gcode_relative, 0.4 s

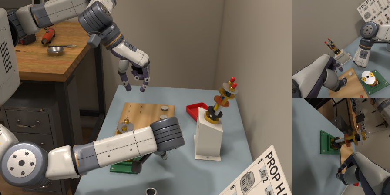R 645 -104 858, 34 37 -87, -70 71 3, 0, tips 16 36 125, 16 57 127, 7 44 68, -10 41 60, -22 40 55. L 561 -40 1046, 2 0 -100, -100 0 -2, 13, tips 15 -27 124, 15 -66 125, 6 -44 74, -10 -41 66, -22 -39 59. Base. Camera 677 -840 1475, -9 86 -50, 99 11 1

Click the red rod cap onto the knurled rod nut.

T1 G91 G1 X1.2 Y2.4 Z-10.6 A-0.1 B-0.5 C0.5 S0.0
T2 G91 G1 X0.0 Y0.0 Z0.0 A0.0 B0.0 C0.0 S12.4
